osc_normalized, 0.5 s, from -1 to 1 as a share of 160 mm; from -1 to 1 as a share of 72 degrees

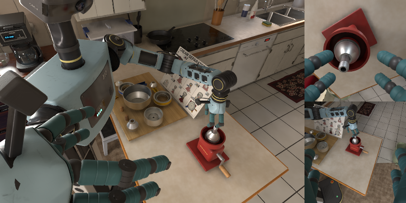R 310 -299 660, 40 75 -53, 89 -45 4, 112, tips 19 -66 131, 19 66 131, -19 66 131, -19 -66 131. L 532 168 232, 1 0 -100, -14 99 0, 56, tips 19 36 119, 19 -36 119, -19 -37 119, -19 37 119. Base. Camera 385 -415 864, -15 71 -69, 98 21 0

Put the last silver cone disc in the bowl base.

[-0.003, 0.005, 0.001, 0.000, 0.000, 0.000, -1.00, 0.000, 0.000, 0.000, 0.000, 0.000, 0.000, 0.000, 0.000, 0.000, 0.000, 0.000, 0.000, -0.495, 0.517, -0.158, -0.002, 0.001, 0.248, 0.00, 0.000, 0.000, 0.000, 0.000, 0.000, 0.000, 0.000, 0.000, 0.000, 0.000, 0.000, 0.000, 0.000, 0.000, 0.000]
